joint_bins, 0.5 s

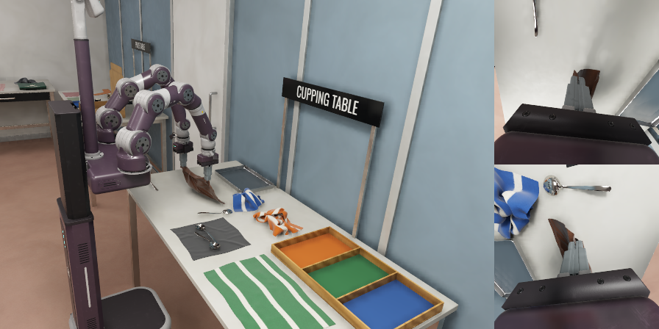R joints -20 31 39 78 0 32 -75, 454 -45 152, 0 0 -100, -100 -9 0, 2. L joints -2 35 19 107 -1 18 -81, 421 175 150, 0 0 -100, 99 10 0, 2. Torso joints 805. Base. Camera -324 -1560 885, 52 78 -36, 84 -53 6

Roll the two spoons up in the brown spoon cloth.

136 100 112 138 127 162 133 0 121 108 106 117 128 181 121 0 128 128 128 128
